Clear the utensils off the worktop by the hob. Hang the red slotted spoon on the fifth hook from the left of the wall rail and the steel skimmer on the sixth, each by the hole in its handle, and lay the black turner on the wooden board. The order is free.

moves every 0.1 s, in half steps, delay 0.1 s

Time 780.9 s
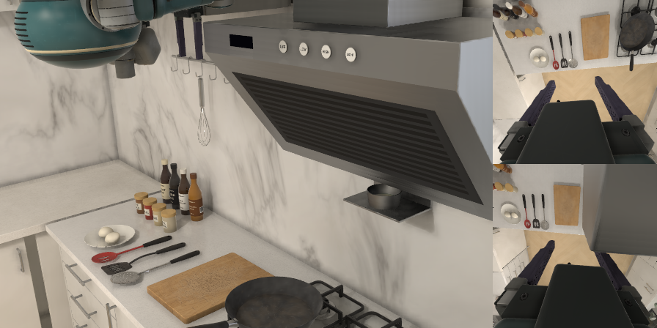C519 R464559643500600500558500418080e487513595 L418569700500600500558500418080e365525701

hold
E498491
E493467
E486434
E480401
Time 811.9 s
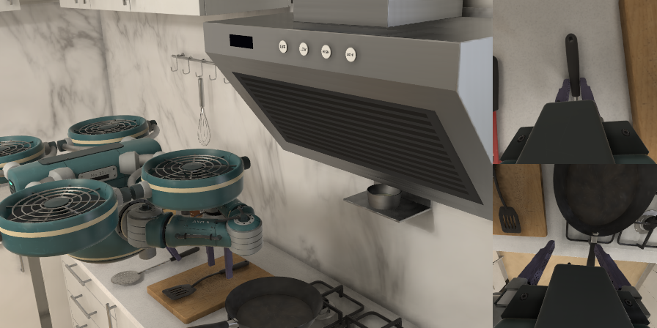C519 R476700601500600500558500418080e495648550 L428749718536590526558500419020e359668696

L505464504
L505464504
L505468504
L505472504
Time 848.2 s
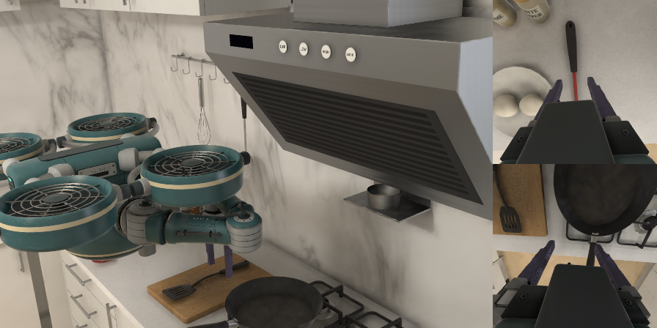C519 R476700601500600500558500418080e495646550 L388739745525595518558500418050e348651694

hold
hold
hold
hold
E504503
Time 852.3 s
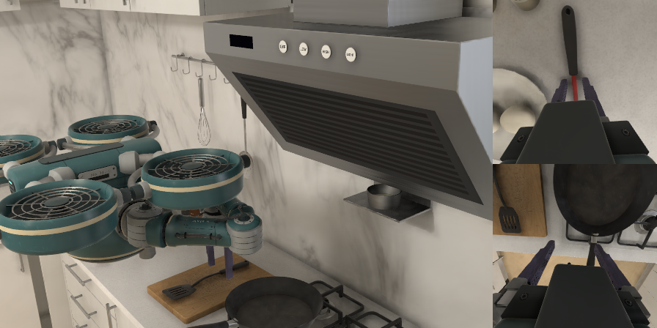C519 R476700601500600500558500418080e495648550 L389752746525595518557500418030e352668692

hold
hold
hold
hold
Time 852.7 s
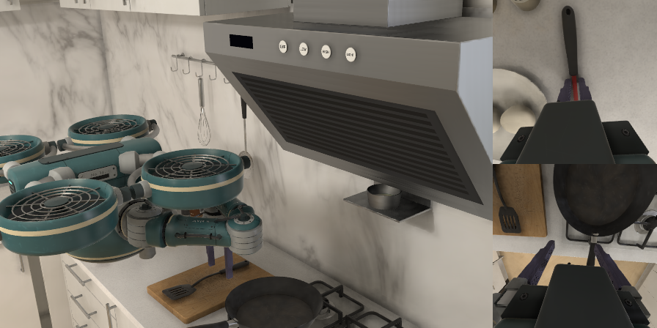C519 R476700601500600500558500418080e495648550 L389752746526595518557500418011e352668692

hold
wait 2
L500492500
L500482500
L502472501
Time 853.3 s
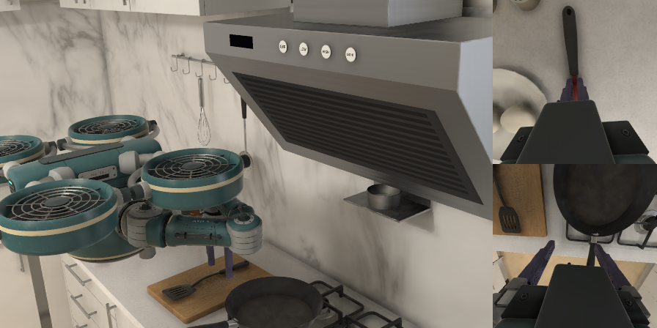C519 R476700601500600500558500418080e495648550 L389752745525595518557500418008e351667692

L504468501
L506466500
L508464500
L510466499
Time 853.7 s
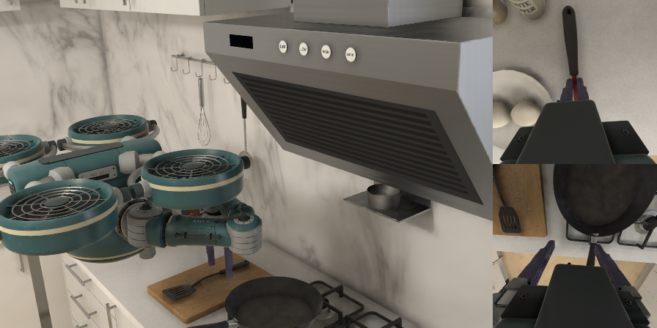C519 R476700601500600500558500418080e495648550 L390745746525595518557500418008e349662693

L510468499
L510474499
L508478500
hold
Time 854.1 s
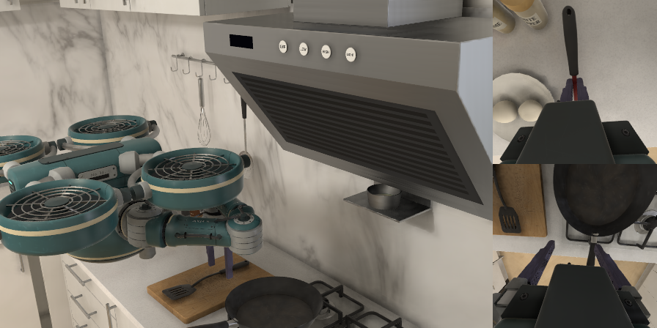C519 R476700601500600500558500418080e495648550 L392739746525595518557500418008e349656694

L502496499
hold
hold
L501498502
R500496500 L501494502
